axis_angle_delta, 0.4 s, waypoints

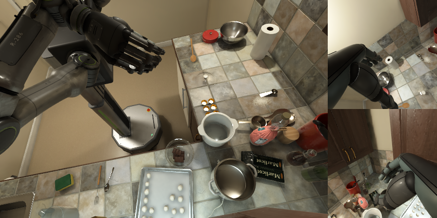R 415 -474 711, 73 8 -68, 28 -94 19, 40, tips 18 27 148, 25 84 149, 5 85 149, -15 85 145, -32 88 130. L 710 -24 803, 0 0 -100, -100 0 0, 114, tips 18 13 147, 25 -124 148, 5 -124 149, -15 -125 145, -33 -123 122. Camera 421 -823 992, -3 50 -86, 98 -16 -13

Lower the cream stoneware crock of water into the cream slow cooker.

right position: 14.2 -4.4 -7.3; rotation: -0.58 0.34 0.74 17.4; gripper: 4.0; thumb: 0.0 0.0 0.0; index: 0.0 0.0 0.0; middle: 0.0 -0.1 0.0; ring: 0.0 0.1 0.0; little: 0.0 0.0 0.0
left position: 0.0 0.1 0.1
